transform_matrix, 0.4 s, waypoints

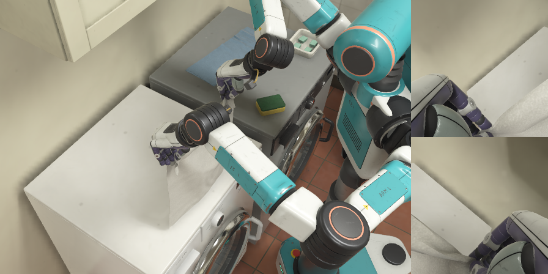R 388 -134 353, 0 -1 -100, 70 -71 1, 0, tips 17 49 117, 23 61 122, 4 56 122, -13 52 120, -28 55 107. L 563 37 354, 0 0 -100, -70 71 0, 0, tips 17 -40 122, 22 -52 120, 5 -48 123, -12 -48 120, -28 -50 106. Camera 612 713 1207, -12 -64 -76, -98 19 0
right matrix: 0.712 0.702 0.002 0.388 0.702 -0.712 -0.008 -0.134 -0.004 0.006 -1.000 0.353; gripper: 0.000; thumb: 0.017 0.049 0.117; index: 0.023 0.061 0.122; middle: 0.004 0.056 0.122; ring: -0.013 0.052 0.120; little: -0.028 0.055 0.107
left matrix: -0.712 -0.702 0.001 0.563 -0.702 0.712 -0.002 0.037 0.000 -0.002 -1.000 0.354; gripper: 0.000; thumb: 0.017 -0.040 0.122; index: 0.022 -0.052 0.120; middle: 0.005 -0.048 0.123; ring: -0.012 -0.048 0.120; little: -0.028 -0.050 0.106

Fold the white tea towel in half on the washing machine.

right matrix: 0.712 0.701 0.032 0.399 0.702 -0.711 -0.031 -0.145 0.001 0.045 -0.999 0.342; thumb: 0.019 0.067 0.107; index: 0.020 0.041 0.116; middle: 0.004 0.049 0.119; ring: -0.013 0.053 0.120; little: -0.027 0.055 0.107
left matrix: -0.712 -0.701 0.030 0.575 -0.702 0.711 -0.034 0.025 0.003 -0.046 -0.999 0.341; thumb: 0.020 -0.072 0.103; index: 0.019 -0.036 0.112; middle: 0.005 -0.037 0.117; little: -0.028 -0.051 0.106
